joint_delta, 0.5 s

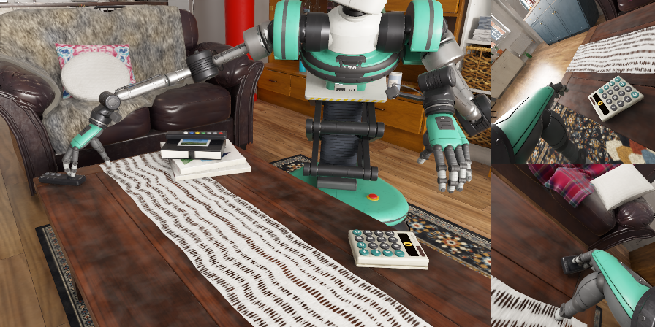R joints 30 66 8 45 69 -44 -1, 470 -788 488, -3 3 -100, 72 -69 -4, 96, tips 15 -12 123, 21 102 125, 4 106 126, -13 106 122, -27 102 104. L joints 60 31 -30 113 19 -92 42, 643 170 614, 2 0 -100, -99 -11 -2, 96, tips 15 30 112, 21 -123 113, 4 -123 114, -12 -124 110, -29 -119 91. Torso joints 7. Camera 1517 -83 990, -90 -17 -39, -19 98 -1

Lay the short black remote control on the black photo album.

R417503517604455509620500t500500500i500503499m500500500r500500500l499503498 L501500500499500500500500t500500500i500500500m500500500r500500500l500499499
